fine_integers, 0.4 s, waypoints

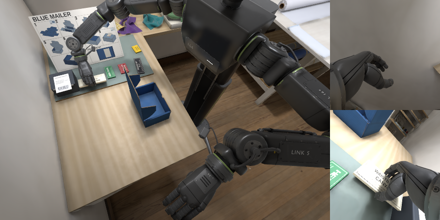R 500 -404 842, 0 0 -100, 25 97 0, 51, tips 13 9 105, 17 72 105, 3 72 105, -11 71 102, -23 68 92. L 566 320 1173, 51 0 -86, -86 0 -51, 31, tips 13 -18 104, 18 -62 105, 3 -61 105, -11 -62 102, -23 -63 92. Base. Camera 611 282 1597, -37 -32 -87, -77 64 9
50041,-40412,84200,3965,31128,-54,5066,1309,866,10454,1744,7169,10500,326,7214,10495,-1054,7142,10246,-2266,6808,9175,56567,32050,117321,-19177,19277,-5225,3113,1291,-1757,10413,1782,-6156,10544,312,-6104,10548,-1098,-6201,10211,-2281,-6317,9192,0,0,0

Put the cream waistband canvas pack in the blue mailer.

49905,-40346,85388,4149,31173,81,3573,1314,2754,10158,1705,5971,10422,331,6892,10481,-1079,6904,10207,-2268,6803,9175,56626,32120,117277,-19233,19305,-5147,3143,1300,-1730,10429,1784,-6141,10542,308,-6166,10531,-1096,-6210,10212,-2287,-6313,9194,24,17,10
